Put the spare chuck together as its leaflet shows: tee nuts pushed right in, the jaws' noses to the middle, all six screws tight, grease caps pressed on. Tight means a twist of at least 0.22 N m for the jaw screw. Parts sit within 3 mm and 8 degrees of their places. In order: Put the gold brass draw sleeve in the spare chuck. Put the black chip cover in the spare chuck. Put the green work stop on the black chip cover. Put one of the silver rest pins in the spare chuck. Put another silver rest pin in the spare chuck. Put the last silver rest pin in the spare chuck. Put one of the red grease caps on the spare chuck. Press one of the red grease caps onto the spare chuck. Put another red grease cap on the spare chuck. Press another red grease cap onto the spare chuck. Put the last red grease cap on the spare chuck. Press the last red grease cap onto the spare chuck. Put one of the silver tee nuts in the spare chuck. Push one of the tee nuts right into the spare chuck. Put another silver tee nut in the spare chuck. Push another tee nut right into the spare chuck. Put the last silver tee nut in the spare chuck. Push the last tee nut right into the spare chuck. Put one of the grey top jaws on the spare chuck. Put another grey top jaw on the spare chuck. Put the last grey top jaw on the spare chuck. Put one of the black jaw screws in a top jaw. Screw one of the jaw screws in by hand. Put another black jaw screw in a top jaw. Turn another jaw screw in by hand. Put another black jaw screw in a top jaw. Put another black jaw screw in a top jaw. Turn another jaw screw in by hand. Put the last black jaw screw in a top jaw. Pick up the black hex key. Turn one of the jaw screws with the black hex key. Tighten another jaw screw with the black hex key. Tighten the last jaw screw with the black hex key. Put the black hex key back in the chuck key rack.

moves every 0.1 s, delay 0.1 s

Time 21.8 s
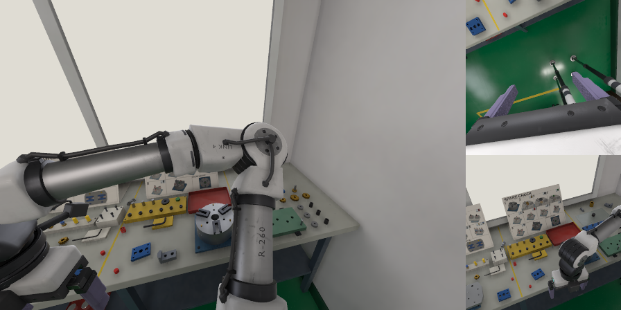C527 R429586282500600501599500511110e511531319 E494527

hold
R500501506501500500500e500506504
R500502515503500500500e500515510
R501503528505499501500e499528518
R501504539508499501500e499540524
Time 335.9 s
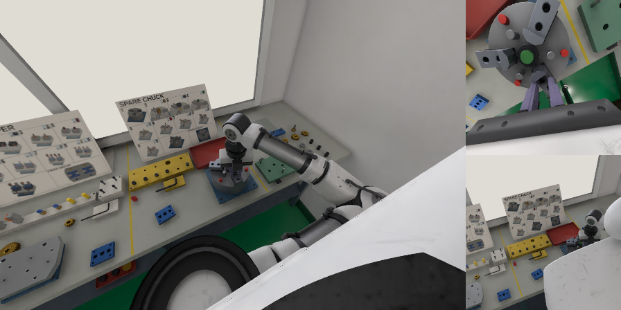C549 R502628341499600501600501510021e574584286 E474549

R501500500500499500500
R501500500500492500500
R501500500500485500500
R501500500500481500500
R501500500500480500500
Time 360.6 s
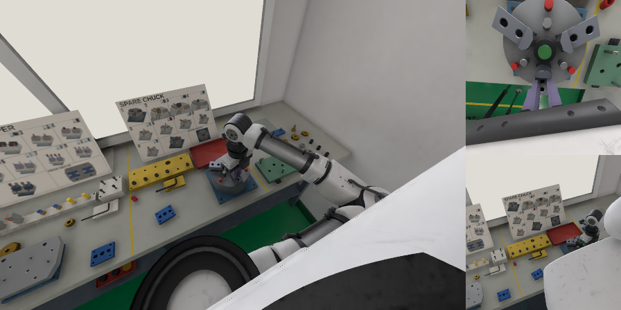C549 R503626341499600501577500563015e574581286 E474549

R499500500500520500500
R499500499500520500500
R499500500500520500500
R499499500500520500500e500496500
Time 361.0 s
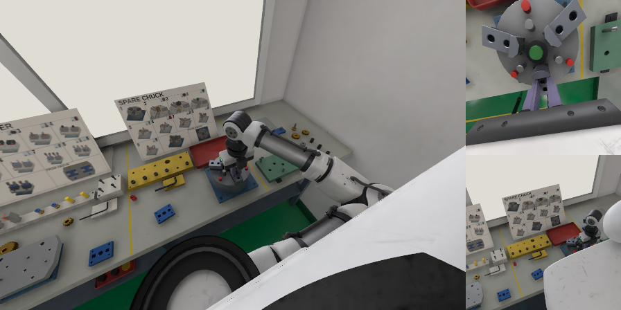C549 R503626341500600501593500538015e574580286 E474549

R499499500500520500500
R499500499500519500515
R499500499500512501506
hold
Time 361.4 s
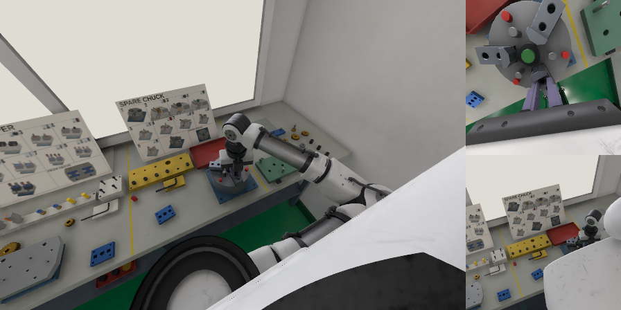C549 R503628340500600501599500511015e574582286 E474549

R500499500500501500500
hold
hold
R500501500500498500500
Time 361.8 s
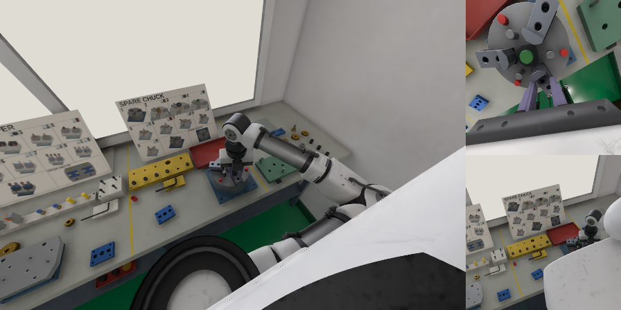C549 R503627340500600501600500509021e574581286 E474549

R501500500500491500500
R501500500500484500500
R501500501500481500500
R501500501500480500500
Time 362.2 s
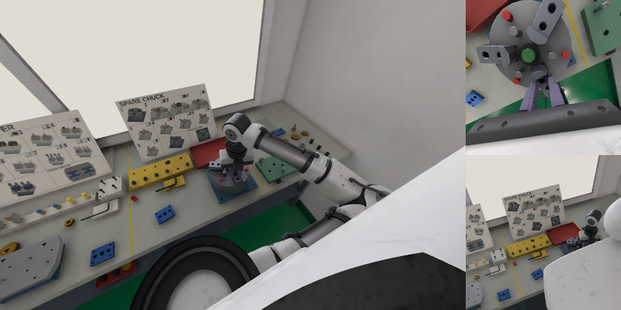C549 R503627340499600501597500525021e574582286 E474549

R501500500500480500500e501498500
R501500500500480500500
R501499501500480500500
R501499501500479500500
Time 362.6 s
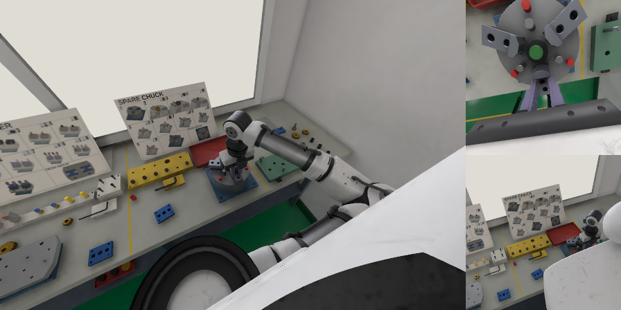C549 R503624341499600501584500555021e574579285 E474549

R501501500500479500500
R501501500500481500500e500499500
R500500501500489500500
R500499500500496500500
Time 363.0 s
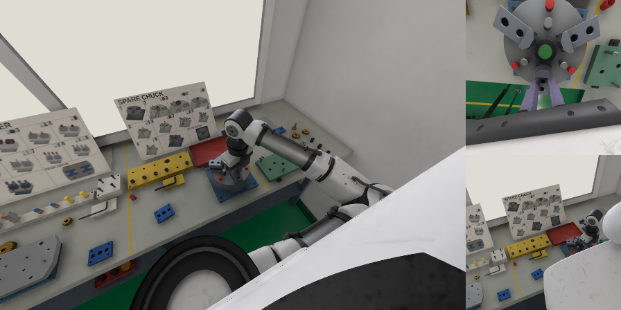C549 R503623341499600500568500573021e574578285 E474549

R500499500
R500501500500500500479
hold
R500500500
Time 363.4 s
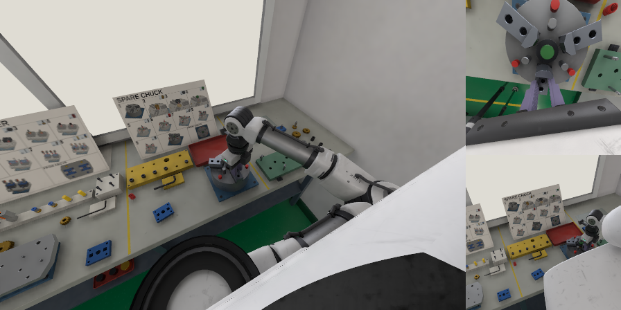C549 R503622341499600501567500574021e574577286 E474549

hold
hold
hold
R500500500500502500500
R500500500500508500500
